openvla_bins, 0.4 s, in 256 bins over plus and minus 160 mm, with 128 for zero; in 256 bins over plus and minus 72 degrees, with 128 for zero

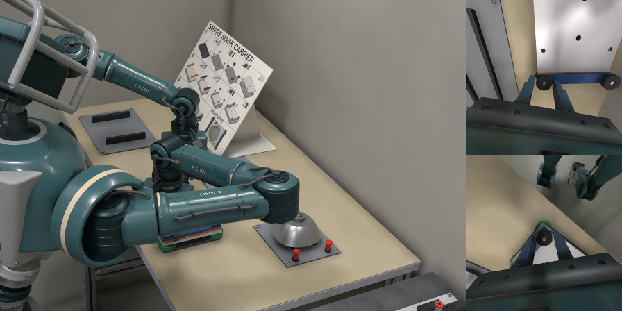R -153 170 1566, -6 86 51, -97 -16 16, 36. L -131 51 1766, -7 86 50, -98 5 -21, 36. Base. Camera 1002, 6 -86 -50

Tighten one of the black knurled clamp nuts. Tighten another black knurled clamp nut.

126 128 128 132 62 89 83 128 127 128 133 62 89 83 128 128 128
